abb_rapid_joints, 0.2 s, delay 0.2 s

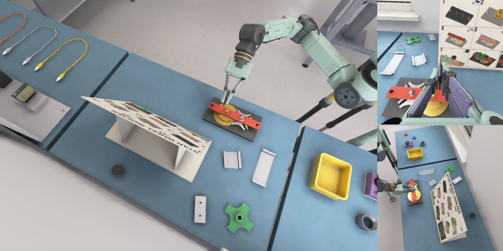R joints 67 93 -70 104 -54 60 -33, 761 52 154, 32 77 -56, 93 -38 1, 4. Torso joints 574. Base. Camera 908 441 776, -1 -40 -92, -100 -2 2
MoveAbsJ [67.4,92.7,-70.0,104.0,-54.2,59.5,-33.0], vmax, fine, tool0;
g_MoveTo 3.8;
Set_torso [574.1];
Set_base [0.0,0.0,0.0];

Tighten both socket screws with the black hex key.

MoveAbsJ [60.1,95.5,-68.9,97.2,-51.2,71.5,-42.8], vmax, fine, tool0;
g_MoveTo 0.3;
Set_base [0.1,-0.1,0.0];
